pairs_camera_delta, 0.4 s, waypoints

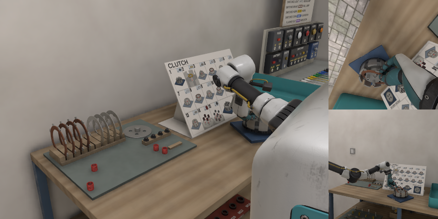R 339 13 1095, 66 26 71, -47 88 12, 0, tips 14 41 124, 22 53 125, 7 54 125, -10 43 56, -22 42 51. Base. Camera 512, -1 -93 -37

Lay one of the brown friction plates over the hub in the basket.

position x=-6 y=+0 z=-4 rotation rx=+0.0 ry=+0.0 rz=+0.1 grip=+6 thumb thumb_x=+0 thumb_y=-4 thumb_z=+0 index index_x=+1 index_y=+3 index_z=-1 middle middle_x=+0 middle_y=+4 middle_z=+0 ring ring_x=+0 ring_y=-1 ring_z=+0 little little_x=+0 little_y=+0 little_z=+0 | base forward=+0 left=+0 turn_left=+0.0
